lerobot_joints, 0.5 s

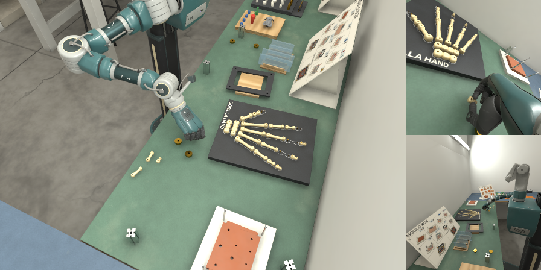R joints 110 101 -121 122 59 -51 37, 422 -395 25, -1 0 -100, 100 -8 -1, 0, tips 17 35 106, 19 56 108, 6 44 67, -10 41 59, -21 40 54. Torso joints 656. Base. Camera 845 -866 877, -38 47 -80, 79 62 -1
{"j1.pos": 110.1, "j2.pos": 101.1, "j3.pos": -121.4, "j4.pos": 122.4, "j5.pos": 59.1, "j6.pos": -51.0, "j7.pos": 36.5, "grip.pos": 0, "thumb_x.pos": 17.2, "thumb_y.pos": 35.3, "thumb_z.pos": 106.0, "index_x.pos": 18.5, "index_y.pos": 56.5, "index_z.pos": 107.7, "middle_x.pos": 6.5, "middle_y.pos": 43.6, "middle_z.pos": 67.0, "ring_x.pos": -9.8, "ring_y.pos": 40.8, "ring_z.pos": 59.5, "little_x.pos": -21.2, "little_y.pos": 40.2, "little_z.pos": 53.9, "t1.pos": 655.5, "forward.pos": 0.0, "left.pos": 0.0, "turn_left.pos": 0.0}

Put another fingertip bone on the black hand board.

{"j1.pos": 108.6, "j2.pos": 97.4, "j3.pos": -119.1, "j4.pos": 119.3, "j5.pos": 73.7, "j6.pos": -46.3, "j7.pos": 14.6, "grip.pos": 0, "thumb_x.pos": 17.3, "thumb_y.pos": 37.6, "thumb_z.pos": 105.2, "index_x.pos": 18.6, "index_y.pos": 54.0, "index_z.pos": 106.5, "middle_x.pos": 6.4, "middle_y.pos": 43.7, "middle_z.pos": 66.9, "ring_x.pos": -9.9, "ring_y.pos": 41.0, "ring_z.pos": 59.6, "little_x.pos": -20.9, "little_y.pos": 40.1, "little_z.pos": 54.3, "t1.pos": 655.5, "forward.pos": 0.0, "left.pos": -0.1, "turn_left.pos": 0.0}
